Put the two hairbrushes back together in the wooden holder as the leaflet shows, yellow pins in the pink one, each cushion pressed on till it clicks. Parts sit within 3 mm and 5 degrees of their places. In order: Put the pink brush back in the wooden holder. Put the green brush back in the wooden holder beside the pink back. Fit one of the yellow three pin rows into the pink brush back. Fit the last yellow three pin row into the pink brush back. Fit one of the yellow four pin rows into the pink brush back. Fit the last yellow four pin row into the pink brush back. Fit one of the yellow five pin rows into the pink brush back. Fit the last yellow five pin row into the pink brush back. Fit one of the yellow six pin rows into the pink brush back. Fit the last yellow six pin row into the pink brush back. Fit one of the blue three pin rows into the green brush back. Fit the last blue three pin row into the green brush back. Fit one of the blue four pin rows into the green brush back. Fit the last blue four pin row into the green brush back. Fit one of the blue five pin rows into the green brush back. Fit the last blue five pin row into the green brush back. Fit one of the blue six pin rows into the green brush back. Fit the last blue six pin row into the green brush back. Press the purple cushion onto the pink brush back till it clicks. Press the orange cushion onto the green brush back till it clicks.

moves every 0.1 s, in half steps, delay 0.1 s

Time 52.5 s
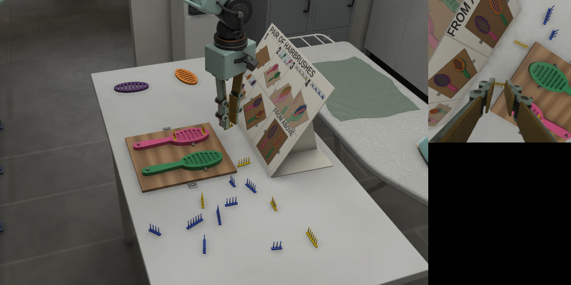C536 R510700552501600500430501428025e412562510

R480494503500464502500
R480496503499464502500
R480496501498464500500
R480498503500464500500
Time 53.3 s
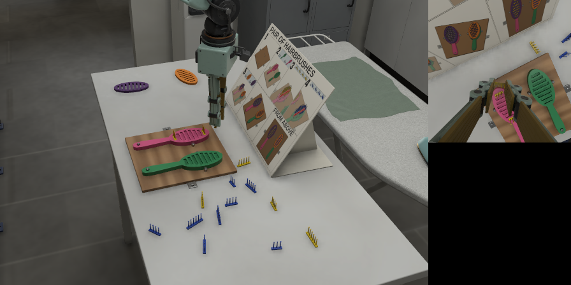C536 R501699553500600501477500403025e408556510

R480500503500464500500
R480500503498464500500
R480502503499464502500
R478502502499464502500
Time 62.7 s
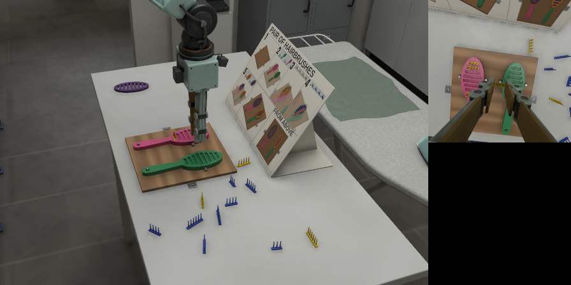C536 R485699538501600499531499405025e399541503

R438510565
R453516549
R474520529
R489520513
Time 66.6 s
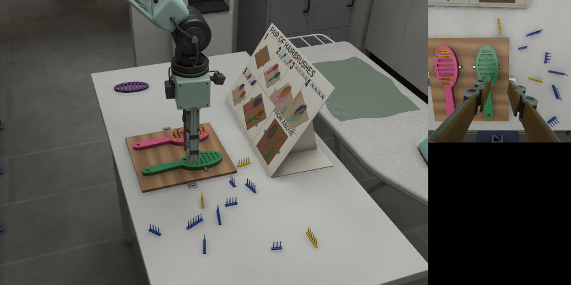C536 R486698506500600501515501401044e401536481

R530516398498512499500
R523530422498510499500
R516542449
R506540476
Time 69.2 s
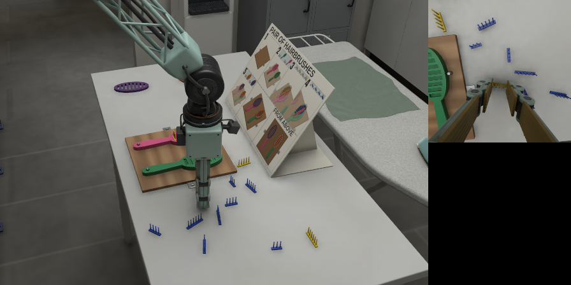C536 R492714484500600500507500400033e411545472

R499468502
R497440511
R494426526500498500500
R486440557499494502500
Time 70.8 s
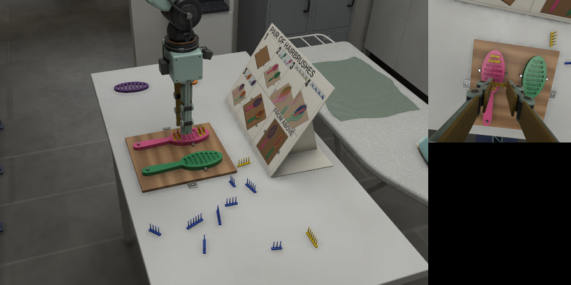C536 R477701548499600498532499405033e396541509

R496518516
R500512502
R500504500502500500500
hold
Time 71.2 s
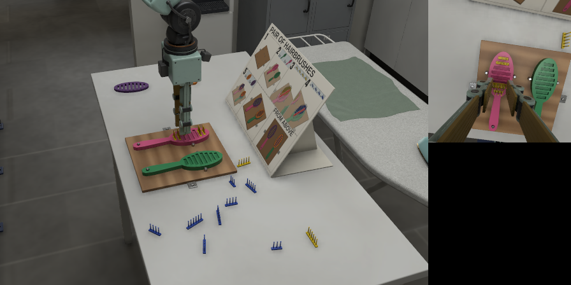C536 R477704550499600500532500405033e397543510

hold
hold
R500508500
R500516500
R502520500
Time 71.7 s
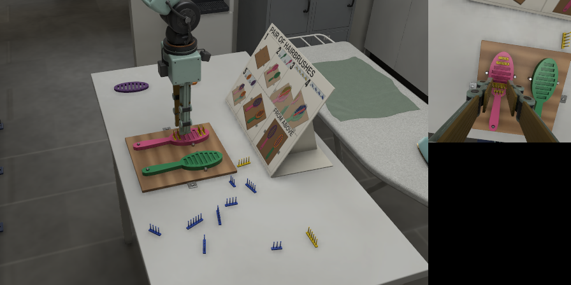C536 R477705550500600500532500405033e397543510

R502516500
R500510500
R500510500
R500508498
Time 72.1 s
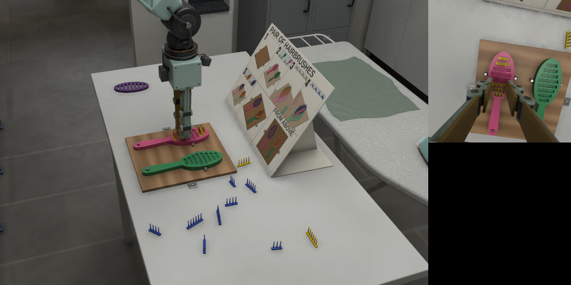C536 R477708550500600500532500405033e399545511

R500508498
R498506500
hold
R500502500
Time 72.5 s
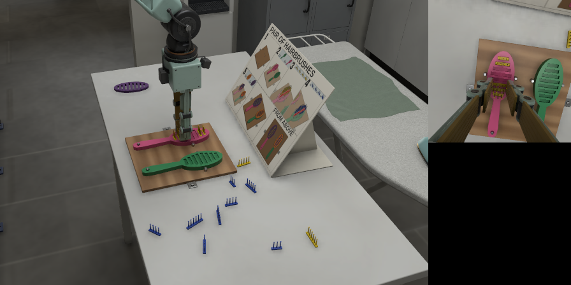C536 R477709550500600500532500405033e399545511

hold
R500502500500500500516
hold
hold
hold
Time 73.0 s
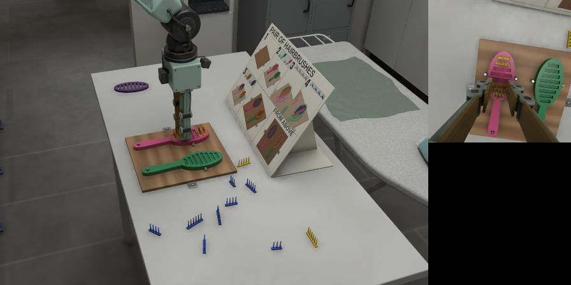C536 R477709550500600500532500405038e399545511

hold
hold
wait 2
R500486500
R502470500
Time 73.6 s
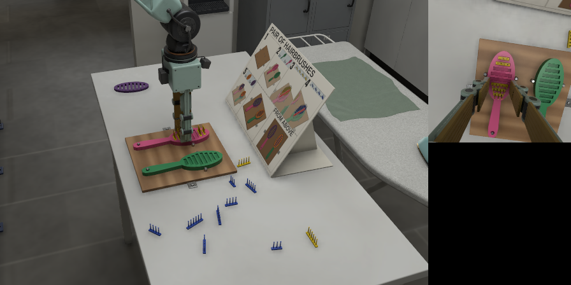C536 R477709550500600500532500405049e398545511

R511458493500502500500
R519456487500506500500
R529468482500518500500
R532480481500530500500
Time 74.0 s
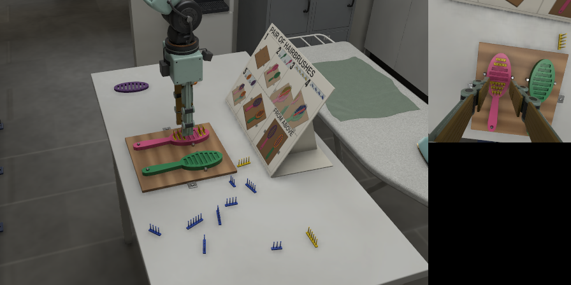C536 R480701548500600500529500404049e397542508

R536496480500536500500
R536498478500538500500
R536500478500538500500
R538500478500538500497
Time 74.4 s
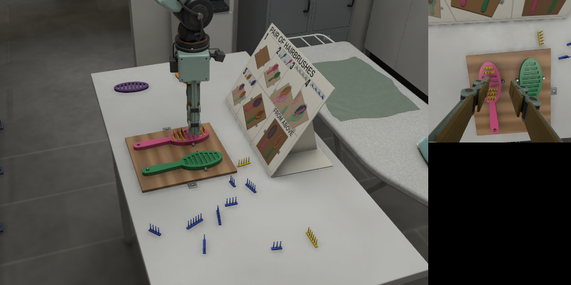C536 R487699544500600500503500400049e401545505

R536500478500536500500
R538500478500536498497
R537502476500536498500
R536500478500536498500
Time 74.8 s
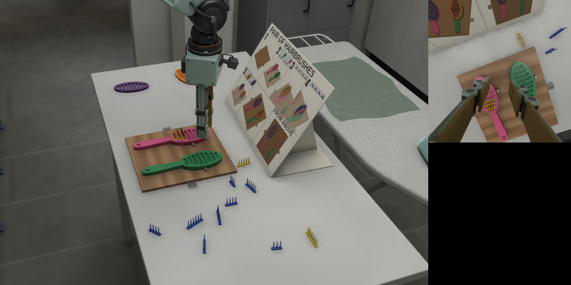C536 R495699539499600500475500403046e406549502

R536500478500536498500
R536500478500536498500
R537502476500536498500
R536500478500536500500
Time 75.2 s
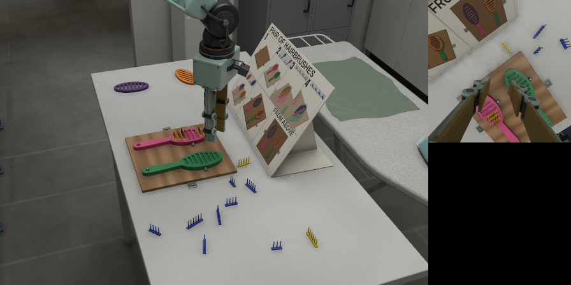C536 R503699535499600500450500413046e410553500

R536500480500538498500
R536502478500538498500
R536502478500536498500
R538502478500536498500
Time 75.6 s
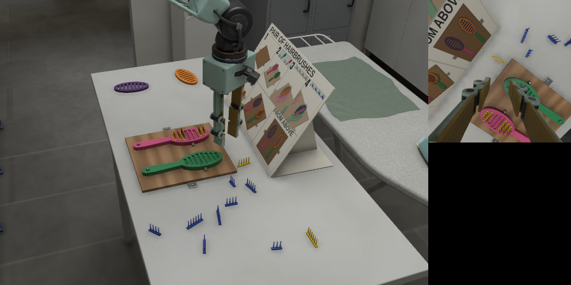C536 R510699530499600500428500431046e414557497

R536506478500536498500
R534512479500534498500
R532522479500524498500
R527532483500514498500
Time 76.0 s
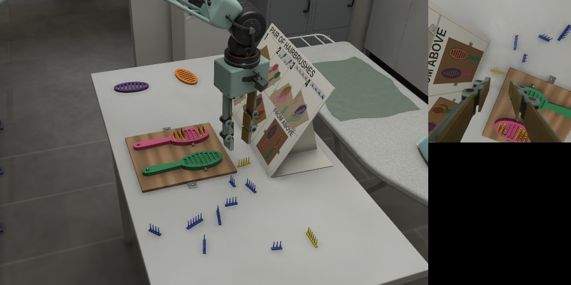C536 R518701526499600500413500451046e419563495

R518532489
R508524498
R502510501
R500504500
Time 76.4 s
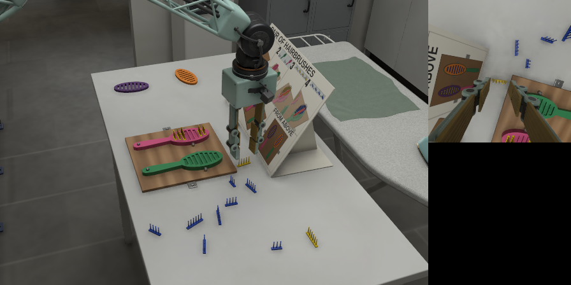C536 R521706524500600500411500455046e421567494

hold
hold
R500510500
R502522500500502500500
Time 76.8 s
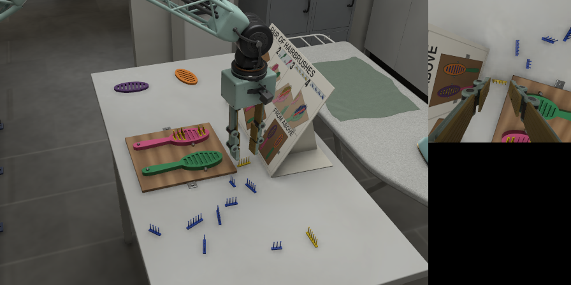C536 R521707524500600500411500455046e421567494

R502528500
R500524500
R498514500
R500510500
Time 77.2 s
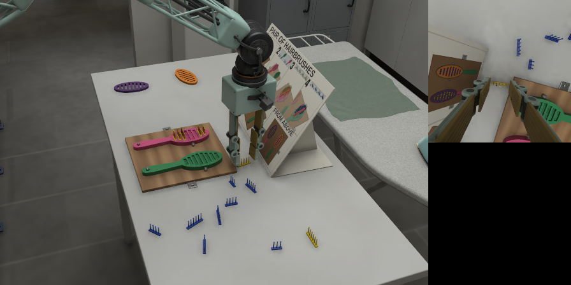C536 R521712524500600500410500456046e422570495

hold
hold
R500500500500500500460
R500500500500500500460
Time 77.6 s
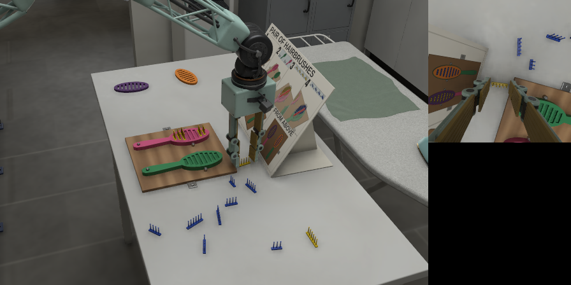C536 R521713524500600500410500456046e423570495

R500500500500500500460
hold
hold
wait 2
R500500500500500500462
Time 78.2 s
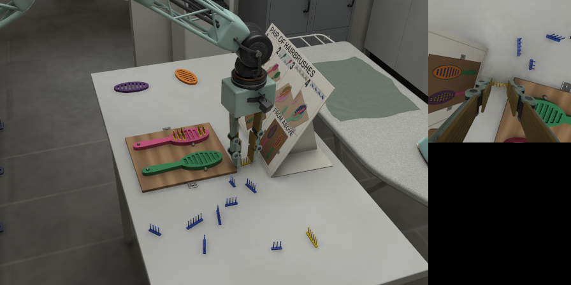C536 R521713524500600500410500456034e423570495

hold
hold
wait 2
R500486500
R498470500
